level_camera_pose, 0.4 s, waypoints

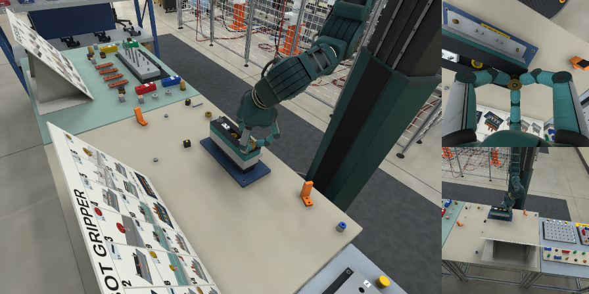R 99 446 486, 0 100 0, 49 0 -87, 21, tips 0 -19 136, 15 8 136, -17 10 136. Base. Camera 551, 2 68 73, 100 -4 0
R525611372500600500549500413021t500500500i500500500m500500500 B500500500

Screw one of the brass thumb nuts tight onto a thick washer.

R524611372500600501547501412028t500496499i503502500m496502499
